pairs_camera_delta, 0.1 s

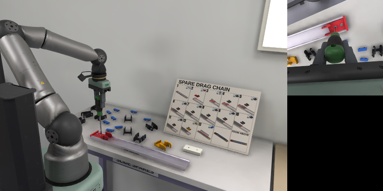R -206 41 1148, -2 95 33, -72 -24 65, 32. Base. Camera 603, 2 -95 -32

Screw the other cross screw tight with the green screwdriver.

position x=+0 y=+0 z=+1 rotation rx=+0.5 ry=-20.8 rz=-7.1 grip=-9 | base forward=+0 left=+0 turn_left=+0.0
